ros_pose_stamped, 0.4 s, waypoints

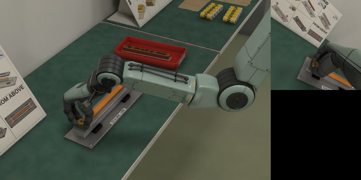R 539 403 922, 0 0 -100, 98 20 0, 19, tips 20 37 149, 31 75 150, 8 75 150, -14 52 68. Camera -263 871 1737, 60 -52 -61, -68 -74 -4
pose: {position: {x: 0.5394, y: 0.4033, z: 0.9221}, orientation: {x: -0.632, y: -0.775, z: -0.001, w: 0.001}}
gripper: {position: 0.0192}
thumb: {thumb_x: 0.0197, thumb_y: 0.0368, thumb_z: 0.1488}
index: {index_x: 0.0306, index_y: 0.0748, index_z: 0.1497}
middle: {middle_x: 0.0078, middle_y: 0.0754, middle_z: 0.1497}
ring: {ring_x: -0.0135, ring_y: 0.0522, ring_z: 0.0677}

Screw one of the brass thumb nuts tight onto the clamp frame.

pose: {position: {x: 0.5394, y: 0.4035, z: 0.9218}, orientation: {x: -0.724, y: -0.690, z: 0.003, w: 0.001}}
gripper: {position: 0.0044}
thumb: {thumb_x: 0.0218, thumb_y: 0.0476, thumb_z: 0.1464}
index: {index_x: 0.0297, index_y: 0.0692, index_z: 0.1487}
middle: {middle_x: 0.0083, middle_y: 0.0715, middle_z: 0.1477}
ring: {ring_x: -0.0135, ring_y: 0.0523, ring_z: 0.0678}
